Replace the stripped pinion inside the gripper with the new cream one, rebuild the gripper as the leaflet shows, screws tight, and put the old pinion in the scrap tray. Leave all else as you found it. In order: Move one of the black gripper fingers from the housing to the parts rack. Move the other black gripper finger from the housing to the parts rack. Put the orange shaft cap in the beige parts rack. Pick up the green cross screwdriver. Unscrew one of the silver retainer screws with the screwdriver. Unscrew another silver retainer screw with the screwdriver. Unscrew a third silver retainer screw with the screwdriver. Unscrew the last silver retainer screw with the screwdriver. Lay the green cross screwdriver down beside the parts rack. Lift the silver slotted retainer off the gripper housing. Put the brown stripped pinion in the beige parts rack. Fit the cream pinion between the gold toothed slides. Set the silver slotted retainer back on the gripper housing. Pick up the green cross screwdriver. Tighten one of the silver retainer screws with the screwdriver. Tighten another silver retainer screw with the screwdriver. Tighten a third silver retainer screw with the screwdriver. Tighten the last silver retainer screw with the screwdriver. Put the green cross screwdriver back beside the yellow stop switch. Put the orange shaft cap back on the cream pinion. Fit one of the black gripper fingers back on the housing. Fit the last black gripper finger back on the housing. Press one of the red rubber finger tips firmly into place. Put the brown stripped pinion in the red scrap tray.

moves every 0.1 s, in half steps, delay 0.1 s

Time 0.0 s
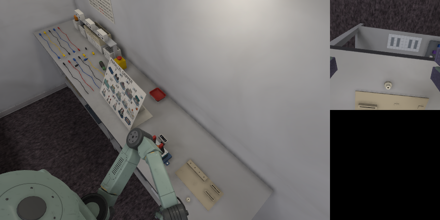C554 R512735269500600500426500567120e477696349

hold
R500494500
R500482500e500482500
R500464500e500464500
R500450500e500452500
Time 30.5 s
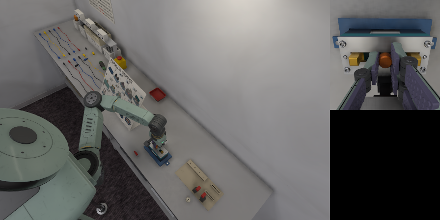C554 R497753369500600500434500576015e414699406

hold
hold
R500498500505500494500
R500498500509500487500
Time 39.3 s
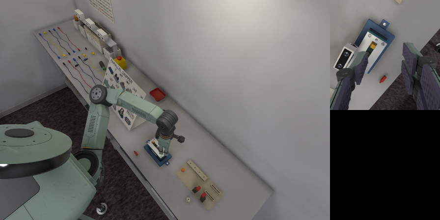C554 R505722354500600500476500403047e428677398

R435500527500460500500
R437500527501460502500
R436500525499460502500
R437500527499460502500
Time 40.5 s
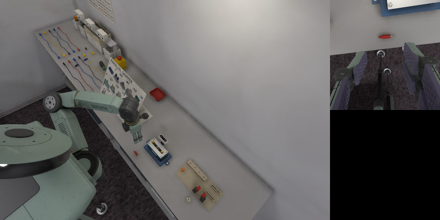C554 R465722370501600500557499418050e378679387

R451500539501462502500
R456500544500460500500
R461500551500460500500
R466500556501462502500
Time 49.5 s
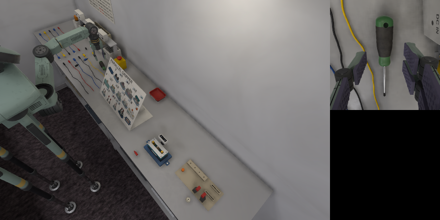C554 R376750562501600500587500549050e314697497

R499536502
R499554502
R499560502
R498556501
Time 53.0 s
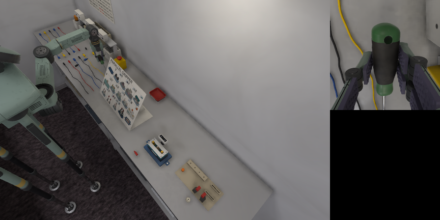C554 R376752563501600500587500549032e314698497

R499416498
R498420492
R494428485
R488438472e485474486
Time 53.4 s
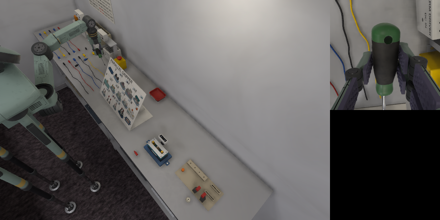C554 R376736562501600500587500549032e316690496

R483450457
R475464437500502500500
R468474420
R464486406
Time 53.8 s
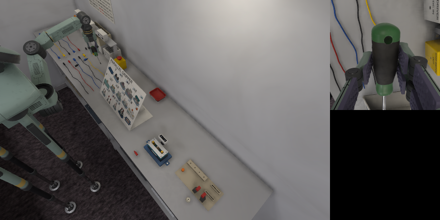C554 R371726551501600501587499549032e309685491

R462494401
R460500395496502501500
R459500397
R460500399
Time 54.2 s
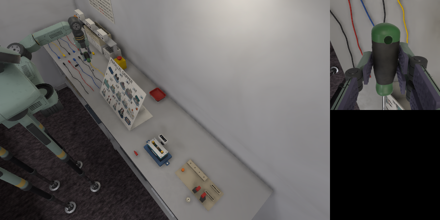C554 R363725531500600501588499548032e292682480

R464500400e437506444
R477500409498502499500
R494502416
R515500425
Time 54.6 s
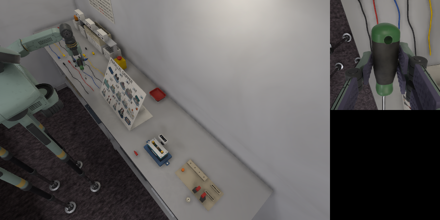C554 R357725511501600501588499547032e280682469

R534500432e504504507
R555500432498502501500e520512532
R572500433e537498539
R583500429e550494550
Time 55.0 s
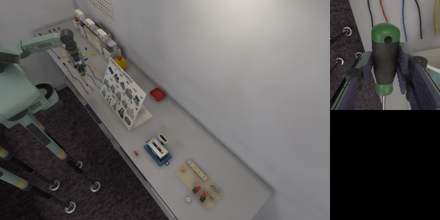C554 R365725496500600501589500546032e279682469

R586500431e561498557
R586500431498502499500e565486550
R585500429e576488551
R583498427e582492551
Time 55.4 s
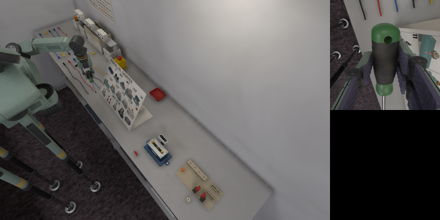C554 R383725481500600500589500546032e292680479

R582498426499502498500e591502554
R580498426e600498548
R578500425e605502544
R577500421498502499500e613498535
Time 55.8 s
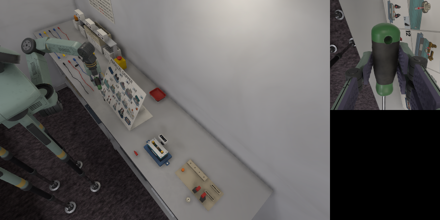C554 R400725466500600500589500545032e311678489

R579500420e613488521
R577498421499502498500e617496515
R577498421e618492505
R573500424e612486492
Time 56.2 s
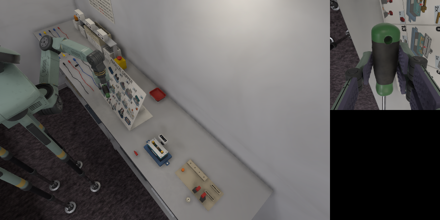C554 R416725448500600500590500544032e336677494

R570500427e612500492
R556498442499502498500e591510492
R540500459e560502491
R521498479
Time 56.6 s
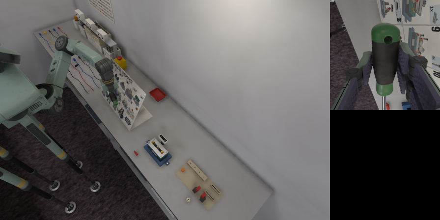C554 R429725435500600500590500543032e359676493

R506498492
R500500500
hold
E498500
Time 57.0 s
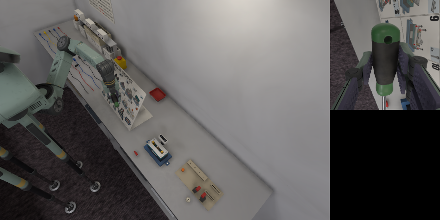C554 R430725433500600500590500543032e362675491

E482501
E452503
E418505
E392507
E384507
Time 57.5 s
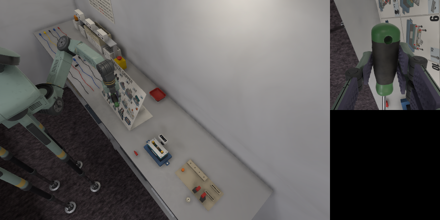C554 R430725433500600500590500543032e362675491

E396506
E426504
hold
hold
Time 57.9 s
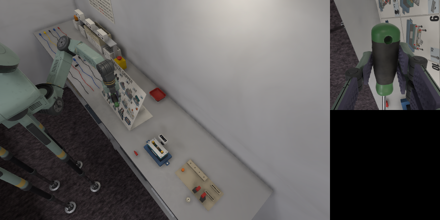C554 R430725433500600500590500543032e362675491

hold
hold
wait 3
B500499500
B500496500
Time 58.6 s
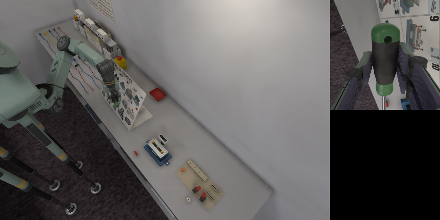C554 R430725433500600500590500543032e362675491

B499492500
B498489500
B498485500
B498482500
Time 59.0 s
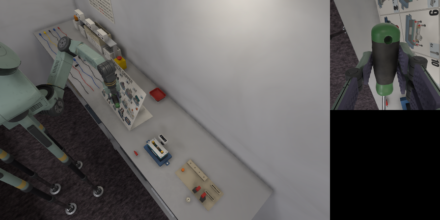C554 R432725431500600500590500543032e364675489

B498478500
B497475499
B496471499
B496469500
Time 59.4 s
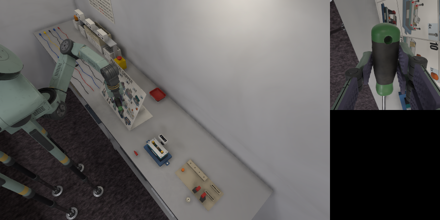C554 R438725424500600500590500543032e370675483

B496466500
B496463500
B496461499
B495460499
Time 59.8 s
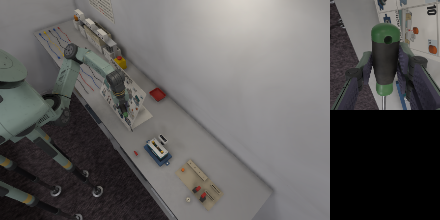C554 R447725413500600500590500543032e379675472

B495458499
B495456500
B495454500
B494454500
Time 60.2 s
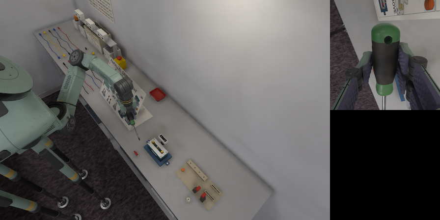C554 R458725400500600500590500543032e391675458

B494454499
B494453499
B495454499
B495454500
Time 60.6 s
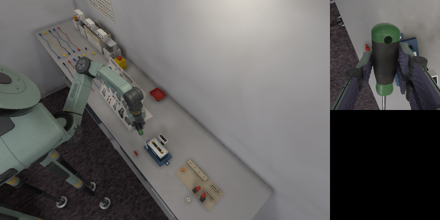C554 R471725384500600500591500542032e404675443

B495454500
B494455500
B495457499
B495458499
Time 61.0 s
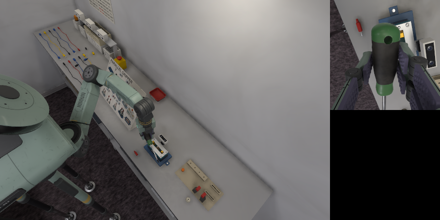C554 R484725369500600500591500542032e416675428

B495459499
B495461500
B496464500
B496467500
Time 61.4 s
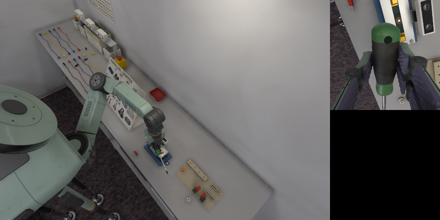C554 R495725356500600500591500542032e427675415

B496470499
B497473499
B498476500
B498479500
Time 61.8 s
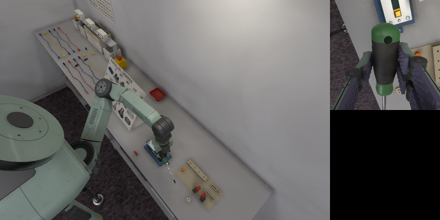C554 R503725346500600500591500542032e436675405

B498483500
B498486500
B498490500
B499494500
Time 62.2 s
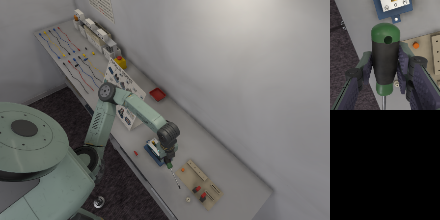C554 R508725340500600500591500542032e441675399

hold
hold
hold
hold
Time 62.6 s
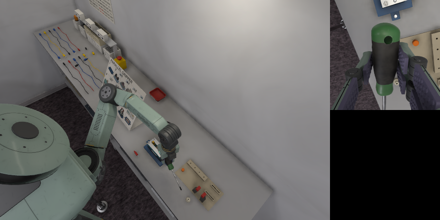C554 R509725339500600500591500542032e442675398

hold
R517500504502508501500
R536498511503518500500
R557498516504526501500
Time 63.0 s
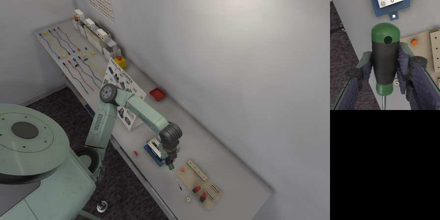C554 R511725340500600501592500539032e443675398

R570498522507532500500
R577498523507536500500
R579500524510538500500
R577502523511538498500
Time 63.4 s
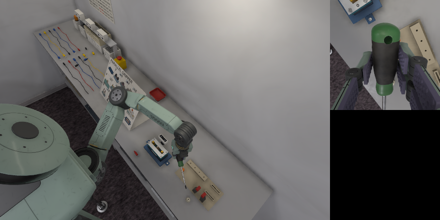C554 R526724344499600505599500516032e453677395

R577504523513538499500e555514478
R577506523514536498500e553514476
R577510523515536496500
R574512523517534493500
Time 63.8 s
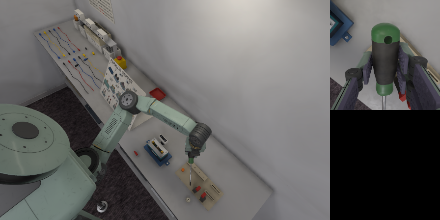C554 R542725349502599514599500489032e465680390

R573514522520534492500
R571516521520534492500
R571518521521534491500
R571520521521532488500
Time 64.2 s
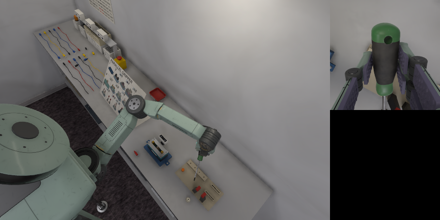C554 R557729353511596525594499465032e473681385

R567520520521530488500
R565522519522530486500
R565524519522532483500e516530502
R563524518522530483500e512544511
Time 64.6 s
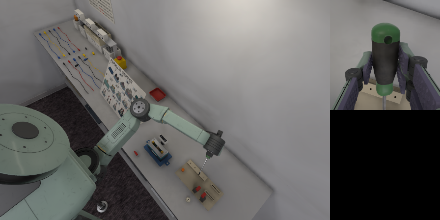C554 R571733357525590536584498446032e478683382

R563524518520530482500e510538510
R558524514520528482500
R552522513519526484500
R537524507514520488500
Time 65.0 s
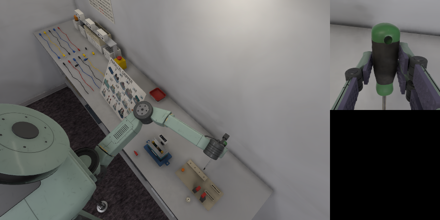C554 R583738361543580541571499430032e481690383

R520524499509514491500
R500524493506508495500
R488524486
R483520483
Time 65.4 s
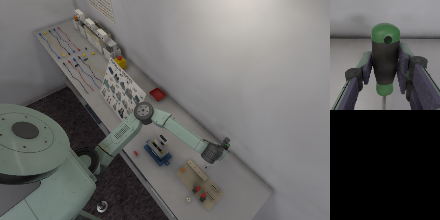C554 R587744360551575543564500424032e481693384

R483512486
R485504487498500503500
R486498488495500507500
R483488486489500512500
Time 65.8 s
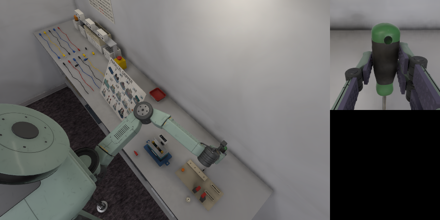C554 R583746357550576542564500423032e480693385

R478478479482500519500
R471470472476500527500
R467468467474498530500
R464470465472500532500
